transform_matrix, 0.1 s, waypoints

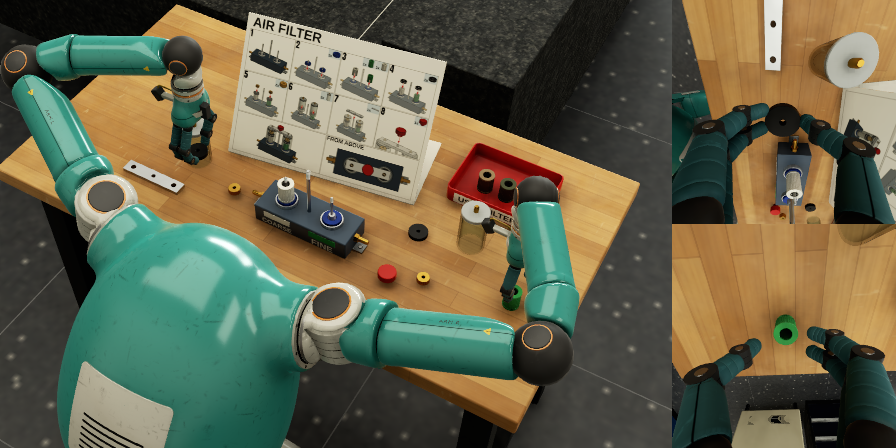R 420 -421 913, 0 0 -100, 100 0 0, 50, tips 0 -34 145, 12 33 147, -12 33 146. L 364 245 969, 0 0 -100, 100 0 0, 33, tips 0 25 145, 12 -24 146, -12 -25 146. Base. Camera -653 -660 2337, 55 32 -77, 50 -86 0
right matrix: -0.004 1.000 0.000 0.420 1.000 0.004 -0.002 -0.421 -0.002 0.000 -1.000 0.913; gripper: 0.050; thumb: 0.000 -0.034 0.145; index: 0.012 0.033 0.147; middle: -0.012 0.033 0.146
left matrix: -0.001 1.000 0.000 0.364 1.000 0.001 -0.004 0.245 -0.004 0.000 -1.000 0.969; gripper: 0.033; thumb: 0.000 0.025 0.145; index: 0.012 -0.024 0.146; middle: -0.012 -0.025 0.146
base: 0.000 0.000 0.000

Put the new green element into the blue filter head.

right matrix: -0.004 1.000 0.003 0.420 1.000 0.004 -0.001 -0.420 -0.001 0.003 -1.000 0.885; gripper: 0.040; thumb: 0.000 -0.026 0.145; index: 0.012 0.025 0.147; middle: -0.012 0.025 0.146
left matrix: -0.001 1.000 0.003 0.365 1.000 0.001 -0.006 0.245 -0.006 0.003 -1.000 0.970; gripper: 0.018; thumb: 0.000 0.018 0.144; index: 0.012 -0.020 0.146; middle: -0.012 -0.017 0.144
base: 0.000 -0.001 0.001
